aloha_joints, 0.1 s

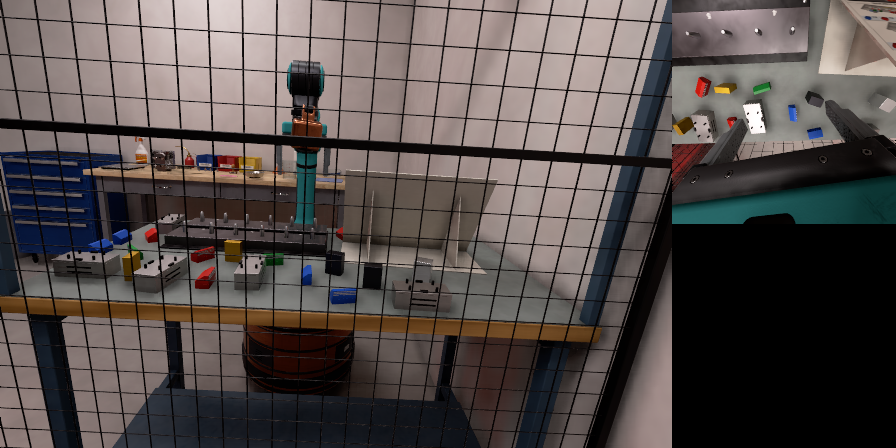R joints 7 6 74 0 100 -7, 695 -82 261, 0 0 -100, 0 100 0, 110. Base. Camera 1563 -170 346, -95 20 -25, 19 98 6
[0.128, 0.101, 1.294, 0.000, 1.745, -0.128, 1.00, 0.000, 0.000, 0.000]

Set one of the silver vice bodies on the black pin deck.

[0.130, 0.100, 1.278, 0.020, 1.749, -0.152, 1.00, 0.000, 0.000, 0.001]
